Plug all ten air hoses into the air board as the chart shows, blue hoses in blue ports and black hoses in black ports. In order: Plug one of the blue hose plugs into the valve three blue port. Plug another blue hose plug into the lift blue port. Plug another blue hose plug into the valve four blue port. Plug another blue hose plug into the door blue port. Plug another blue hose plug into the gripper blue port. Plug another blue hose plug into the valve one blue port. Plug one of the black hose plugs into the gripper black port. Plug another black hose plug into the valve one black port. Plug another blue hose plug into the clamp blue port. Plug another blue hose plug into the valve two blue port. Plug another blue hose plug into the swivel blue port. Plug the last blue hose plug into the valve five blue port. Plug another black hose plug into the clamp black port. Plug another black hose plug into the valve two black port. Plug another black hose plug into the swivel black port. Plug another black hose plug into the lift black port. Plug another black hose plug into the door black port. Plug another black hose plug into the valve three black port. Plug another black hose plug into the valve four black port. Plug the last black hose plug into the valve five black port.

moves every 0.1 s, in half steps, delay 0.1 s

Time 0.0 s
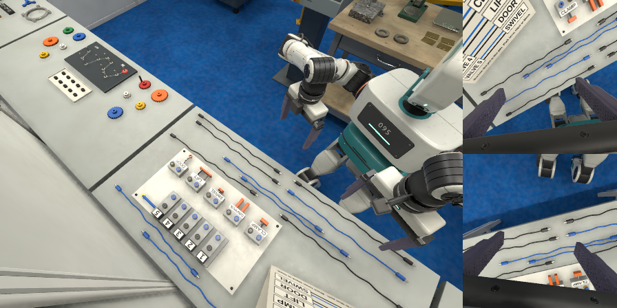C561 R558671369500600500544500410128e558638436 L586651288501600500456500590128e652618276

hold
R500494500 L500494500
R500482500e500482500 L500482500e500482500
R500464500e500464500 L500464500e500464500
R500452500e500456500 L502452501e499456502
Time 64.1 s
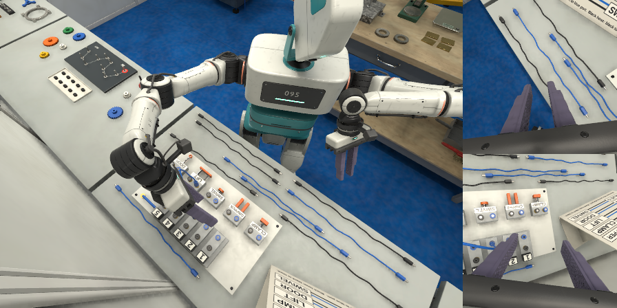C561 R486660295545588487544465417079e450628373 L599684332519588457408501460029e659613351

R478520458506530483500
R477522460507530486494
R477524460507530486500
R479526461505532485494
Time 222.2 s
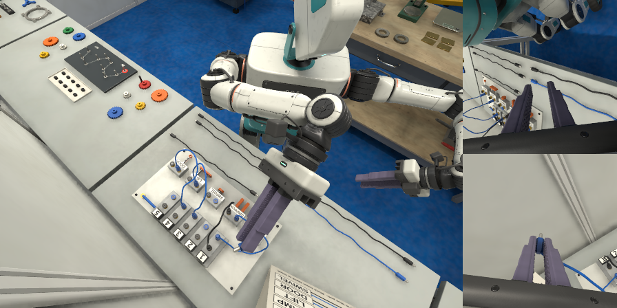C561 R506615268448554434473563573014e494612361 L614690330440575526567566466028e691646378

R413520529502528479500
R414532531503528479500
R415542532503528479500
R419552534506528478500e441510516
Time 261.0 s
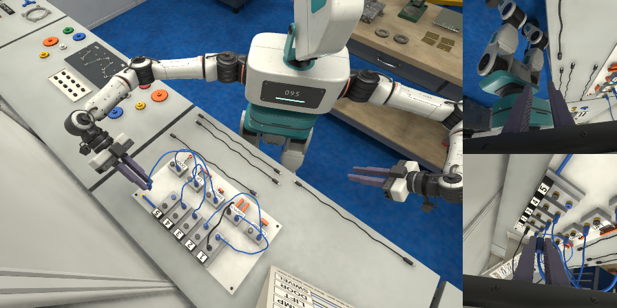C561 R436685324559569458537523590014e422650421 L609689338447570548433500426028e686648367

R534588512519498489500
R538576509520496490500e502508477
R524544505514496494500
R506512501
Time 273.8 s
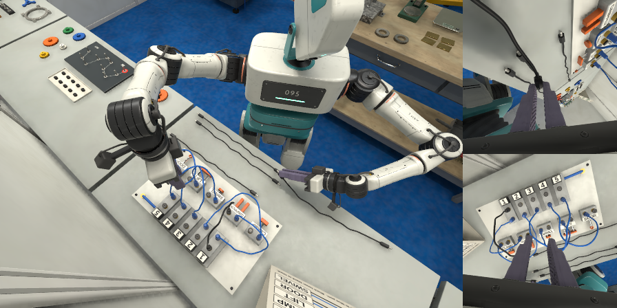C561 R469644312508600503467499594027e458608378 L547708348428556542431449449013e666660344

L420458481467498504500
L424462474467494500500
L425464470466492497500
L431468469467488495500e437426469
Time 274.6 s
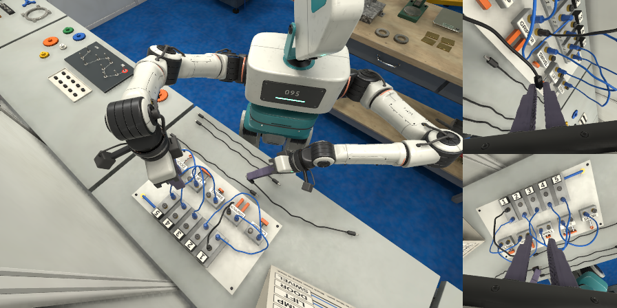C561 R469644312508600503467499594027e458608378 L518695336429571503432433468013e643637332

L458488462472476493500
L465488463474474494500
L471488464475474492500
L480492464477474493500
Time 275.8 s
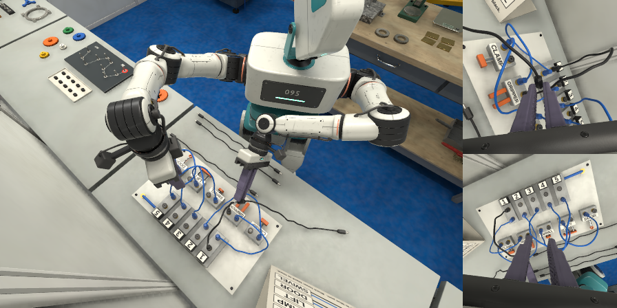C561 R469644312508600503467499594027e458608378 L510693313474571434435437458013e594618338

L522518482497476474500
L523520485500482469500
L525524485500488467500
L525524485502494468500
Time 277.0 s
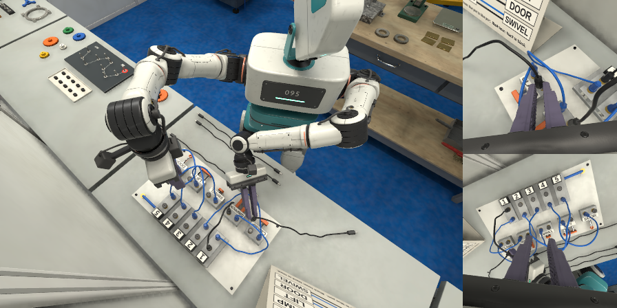C561 R469644312508600503467500594027e458608378 L521707303513572432406487468013e580627341

L499508484505534489500
L497506483504534491500
L497504483506536492500
L496504485505536494500
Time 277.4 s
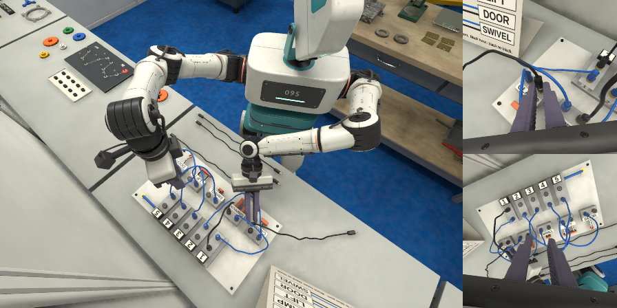C561 R469644312508600503467500594027e458608378 L520709299499575434400496497013e589625337

L497508488505532494500
L498512490503526495500
L500514491502518496500
L501514494501510498500
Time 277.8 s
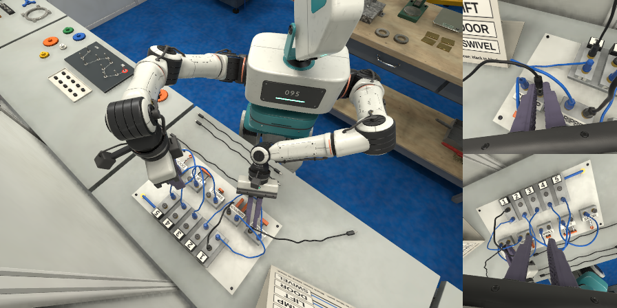C561 R469644312508600503467500594027e458608378 L520711297489577437401500517013e595625334

L501510498
hold
L500502500
hold
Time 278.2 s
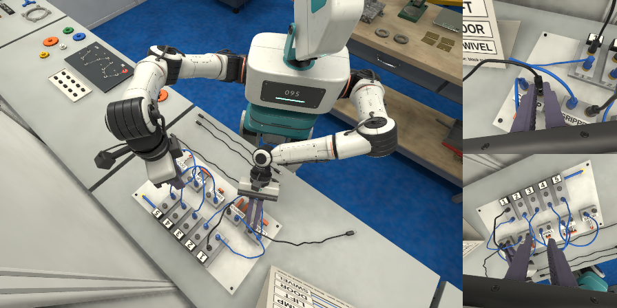C561 R469644312508600503467500594027e458608378 L520712296488577437402500519013e595626334

L500500500
hold
L499500502497500501500
L499502502493500501500
L500504500486500502500
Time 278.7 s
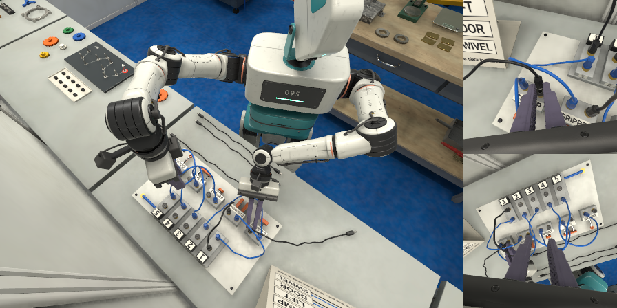C561 R469644312508600503467499594027e458608378 L520712296488576437402500518013e595626334

L501506503481500502500
L501506503480500504500
L499504502480500504500
L500502500486500502500
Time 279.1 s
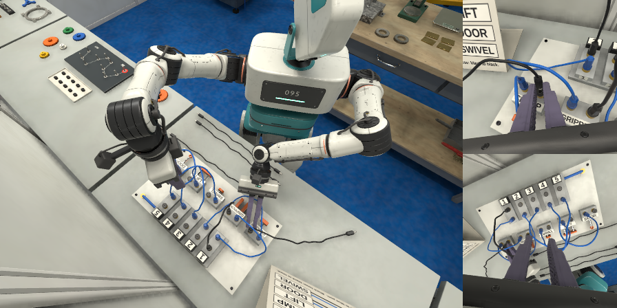C561 R469644312508600503467499594027e458608378 L520713297486567427402500519013e592627335

L502502501491500500500
L502502501496500500500
L500500500
hold
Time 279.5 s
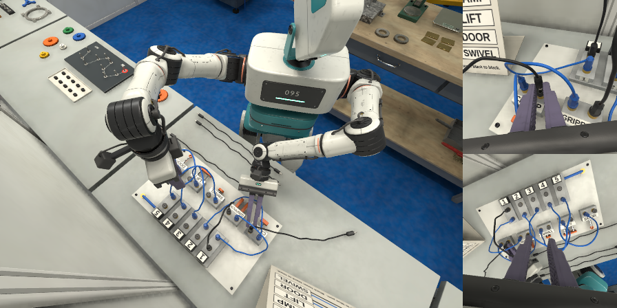C561 R469644312508600503467499594027e458608378 L520714297486561422402501519013e589628336

hold
hold
hold
hold
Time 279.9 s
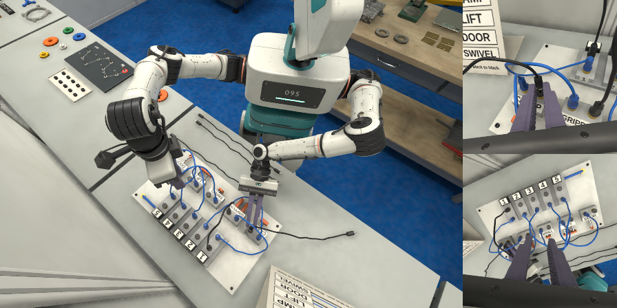C561 R469644312508600503467499594027e458608378 L520714297486561422402501519013e589628336

hold
L501502498
L503506499
L503506499
L502506501
L500506500
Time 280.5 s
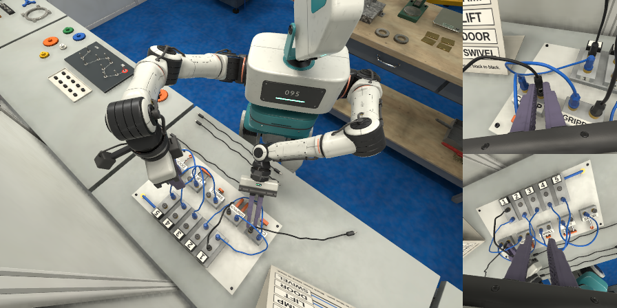C561 R469644312508600503467499594027e458608378 L521715297486561422402501519013e589629335

L498506499
L501506498
L501506498
L501508498
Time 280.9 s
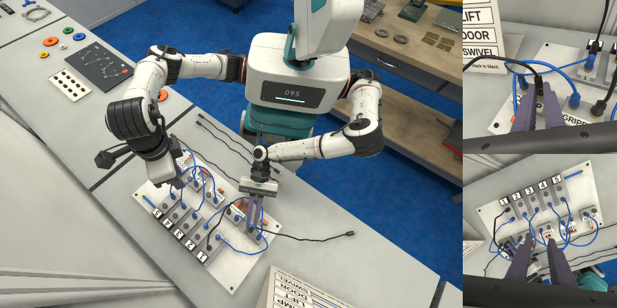C561 R469644312508600503467500594027e458608378 L520716296485561422402500519013e589629335

L501510498
L500500500500500500500
L501502498
hold
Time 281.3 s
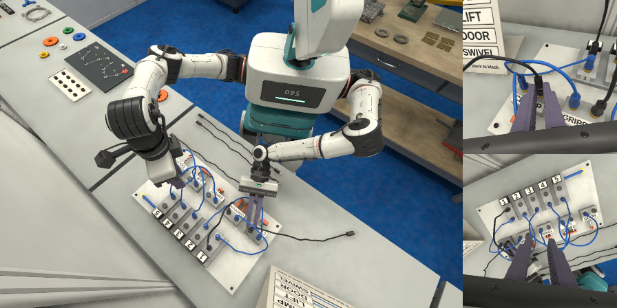C561 R469644312508600503467500594027e458608378 L520716297485560422402500519013e589629335

hold
hold
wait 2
L502502501503500499500
hold
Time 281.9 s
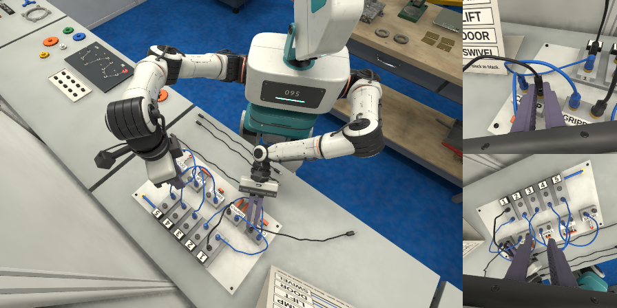C561 R469644312508600503467500594027e458608378 L520716296485561422402500519013e589629335

L501502503
hold
L502502505
L502504505
L501506503
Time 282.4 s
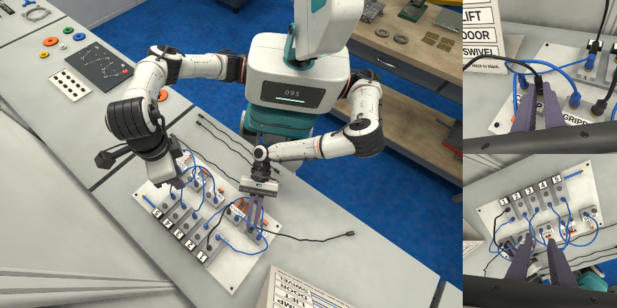C561 R469644312508600503467499594027e458608378 L521716297485561422402500519013e589629335

L501504498
L501506498
hold
L501506498
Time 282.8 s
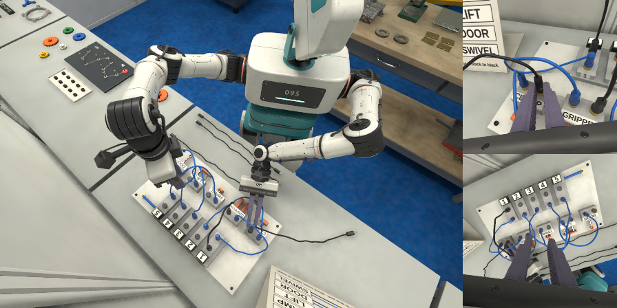C561 R469644312508600503467500594027e458608378 L521716297485561422402500519013e589629335

L501508498
L501510498
L499508497
hold
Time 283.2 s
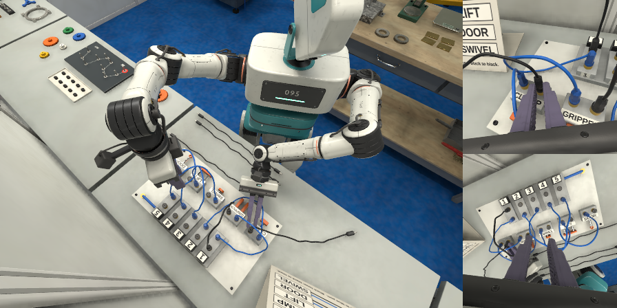C561 R469644312508600503467500594027e458608378 L521717297485561422402500519013e589630335

L500500500500500500500
hold
hold
hold
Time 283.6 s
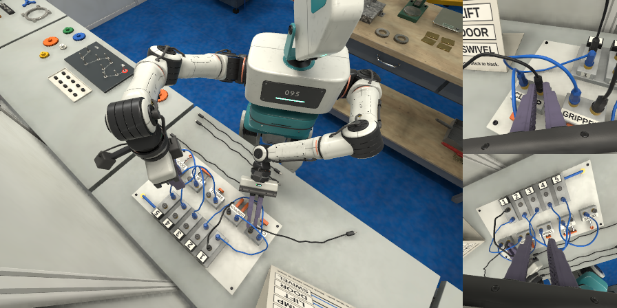C561 R469644312508600503467499594027e458608378 L521717297485561422402500519013e588630335

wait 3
L501502498
L501504498
L501508498
L501510498
L500512500
L500512500
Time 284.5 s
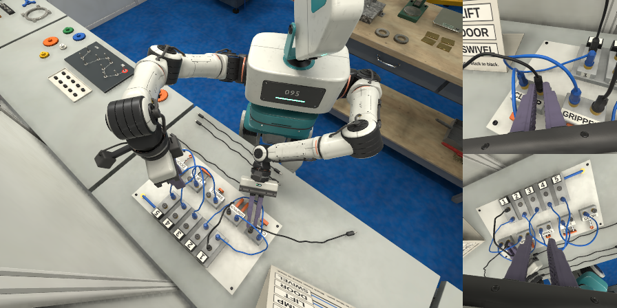C561 R469644312508600503467500594027e458608378 L521717297485560422402500519013e588630335

L500514500
L500516500
L501518498
L501520498505500498500
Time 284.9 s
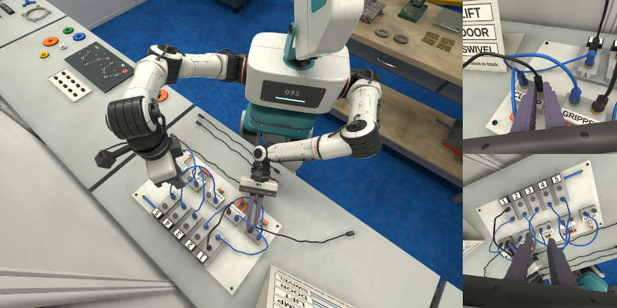C561 R469644312508600503467500594027e458608378 L521718297485559421402500519013e588631335

L501520498
L500516500
L500518500
L501520498
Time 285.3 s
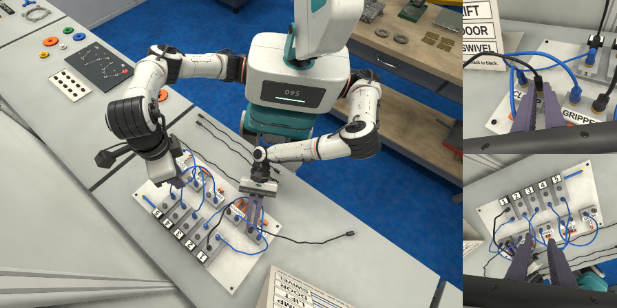C561 R469644312508600503467500594027e458608378 L521719297486560421402500518013e588632335

hold
hold
hold
L500512500
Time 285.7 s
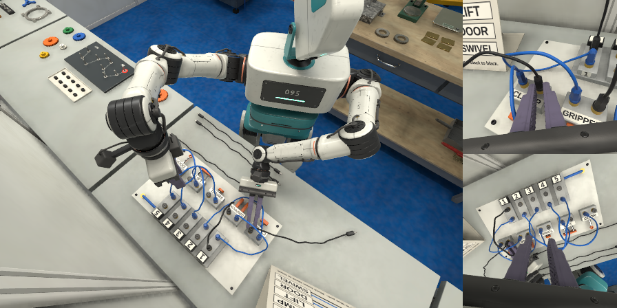C561 R469644312508600503467500594027e458608378 L521719297485559421402500518013e587632335

L500504500
L500498500
L501492498
hold
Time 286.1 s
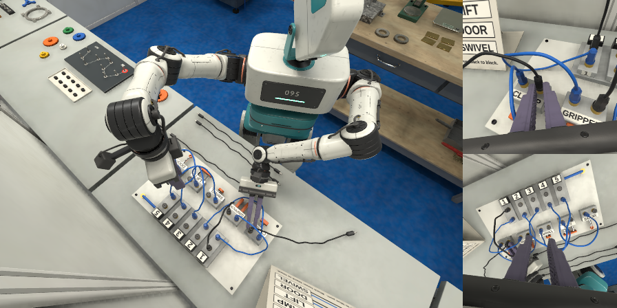C561 R469644312508600503467499594027e458608378 L521719297486562422402501519013e588631335

hold
hold
L500500500500500500500
hold
hold
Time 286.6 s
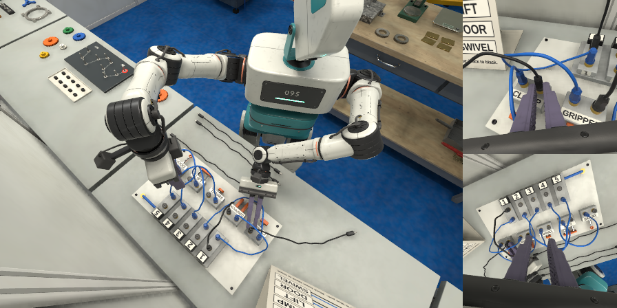C561 R469644312508600503467499594027e458608378 L521719297486563423402500519013e589631335

hold
L500500500500500500500
hold
hold
hold
L500500500500500500514
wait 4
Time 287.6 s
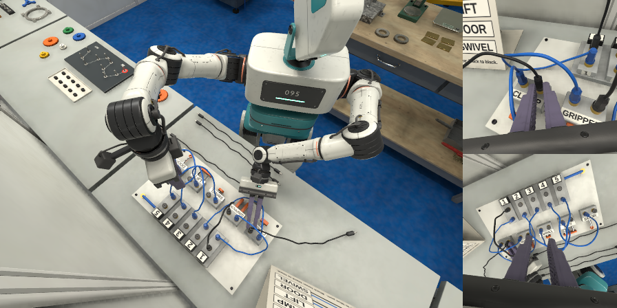C561 R469644312508600503467499594027e458608378 L521719297486563423402500519021e589631335

hold
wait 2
L501490503497500501500
L502478505496500500500
L503468508
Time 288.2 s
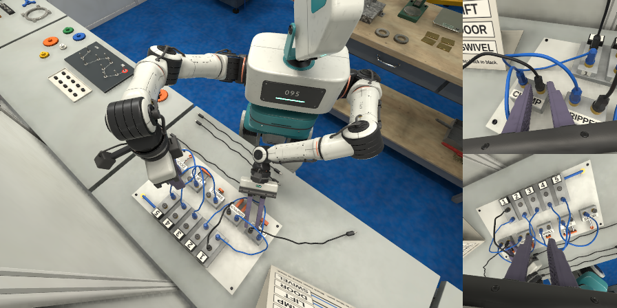C561 R469644312508600503467499594027e458608378 L521718297485562423402500519027e589630335

L503462512
L502454514
L501452516502498501500
L502456519506498505500
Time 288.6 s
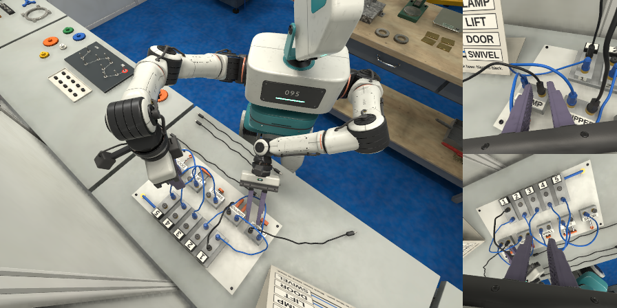C561 R469644312508600503467499594027e458608378 L521709300485561422402501519027e591624336

L506460521511498510504
L510466525517498515500
L515470529522496519500
L519474529525494521497
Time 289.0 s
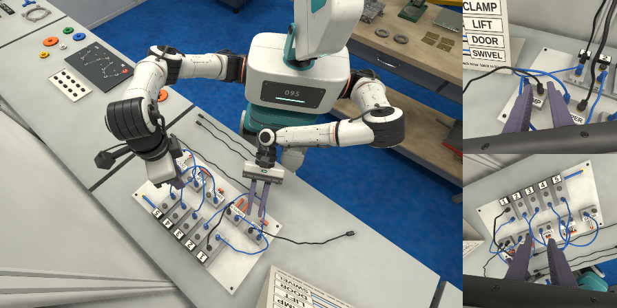C561 R469644312508600503467500594027e458608378 L522700305482566427402492517031e598619336

L524478527527494522500
L529478527528494520500
L533476527528494520500
L537476529529494518500
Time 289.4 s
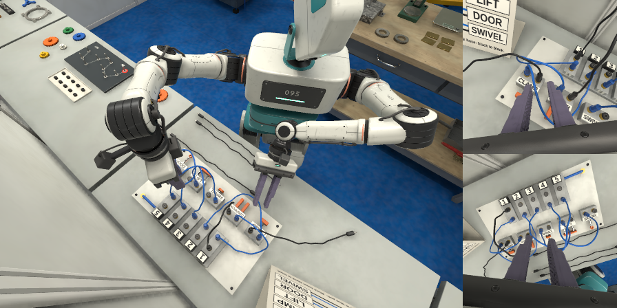C561 R469644312508600503467500594027e458608378 L529694312472577442405471508028e619617334

L541480529532492518500
L546484529532492518500
L550488526530492517500
L552490525531492515500
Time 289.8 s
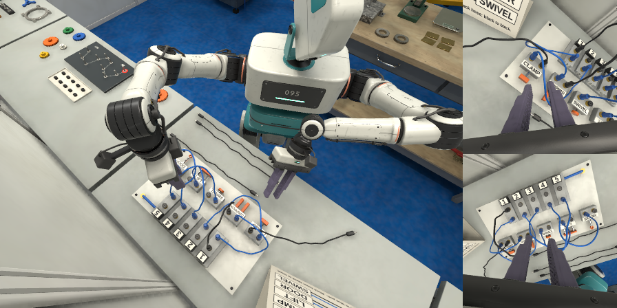C561 R469644312508600503467500594027e458608378 L537690318464583457409459496028e634619335

L555488524531492513500
L557490525532490511500
L558492526533490509500e576522532
L563494526533492509500
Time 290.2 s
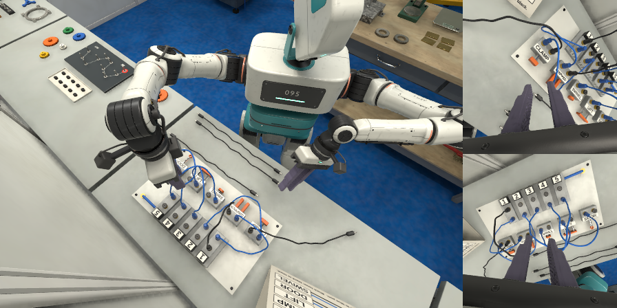C561 R469644312508600503467500594027e458608378 L549687323457587474415452479028e653625340

L564496524533490509500
L566498523534490508500
L567498522533492505500
L566500519534492503500
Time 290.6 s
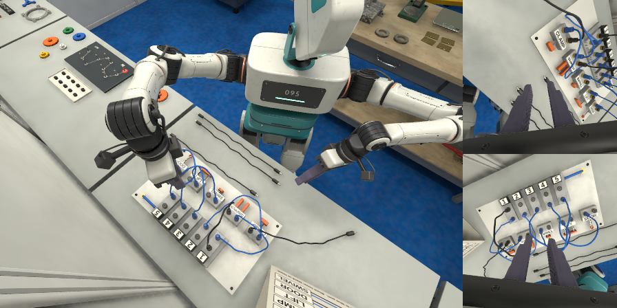C561 R469644312508600503467500594027e458608378 L563686329452587493421453461028e670632349

L569504518534490503500
L572506517535490501500
L572506517535492501500
L573508515536492500500
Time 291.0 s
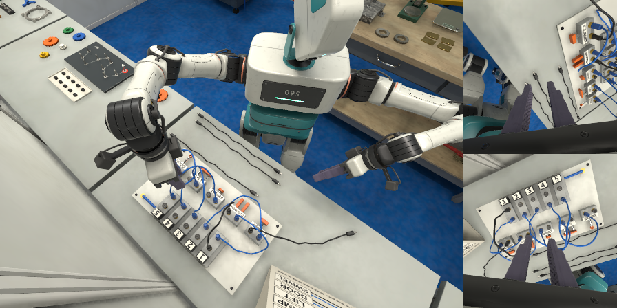C561 R469644312508600503467500594027e458608378 L581686334448584515426465443028e682641361

L574512513536492500500
L570514512535492497500
L569516509533494496500
L565514507531494495500
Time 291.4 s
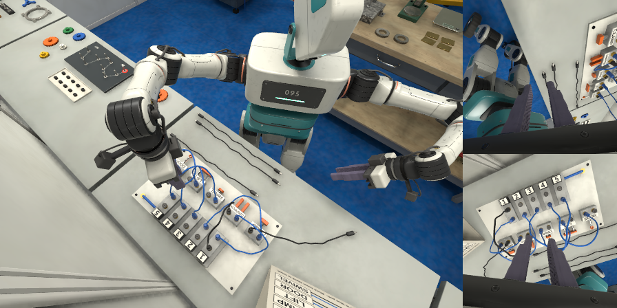C561 R469644312508600503467500594027e458608378 L595688337446579531430479432028e686645367

L558512508529496494500
L542508505521498497500e501498503
L525506503512498497500
L511504501
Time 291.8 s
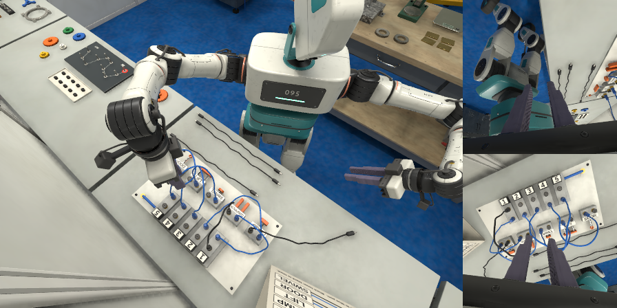C561 R469644312508600503467500594027e458608378 L607691338447571545432496427028e687646369

hold
L500500500
hold
hold
